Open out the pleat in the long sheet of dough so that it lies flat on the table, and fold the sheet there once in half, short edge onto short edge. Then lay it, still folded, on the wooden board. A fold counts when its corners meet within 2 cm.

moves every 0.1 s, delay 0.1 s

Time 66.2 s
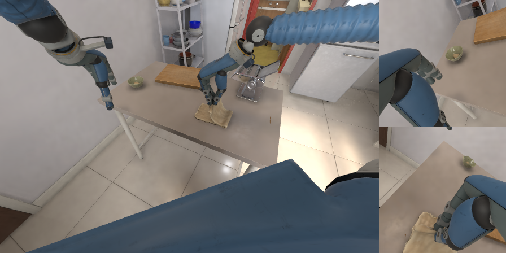C548 R531603390505600501410504544000t527558699i538579699m507578699r478581694e648513332 L418586380495600505532506405154t526517696i537333698m507332700r478331694e446447271

R497496500
R495495501
R493495503
R492495503500500499500
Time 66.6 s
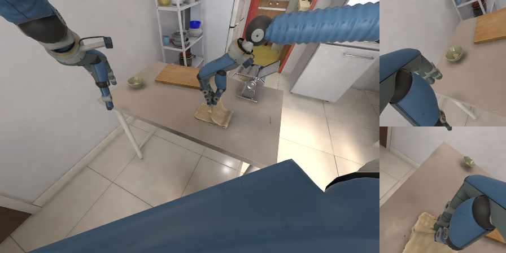C548 R530603390505600501410504544000t527558699i538579699m507578699r478581694e647513332 L418586380495600505532506405154t526517696i537333698m507332700r478331694e446447271

R492497503
R492497502
R493498501500500499500
R493499501
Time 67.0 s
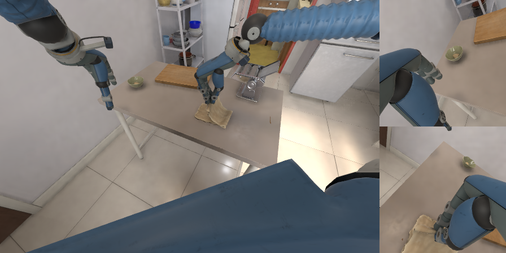C548 R528602392506600501410505544000t527558699i538579699m507578699r478581694e645511334 L418586380495600505532506405154t526517696i537333698m507332700r478331694e446447271

R494500501
R495500501e492503508
R496500501
R498499500
